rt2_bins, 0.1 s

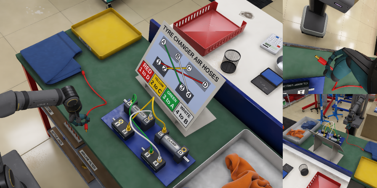R 469 73 95, 59 -32 -74, -54 52 -66, 0, tips 16 30 91, 18 45 93, 6 38 53. Base. Camera 132 -643 1315, 41 45 -80, 78 -63 4

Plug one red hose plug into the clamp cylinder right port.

0 128 128 128 128 128 128 255 128 128 128 128 128 128 128 128 128 128 125 128
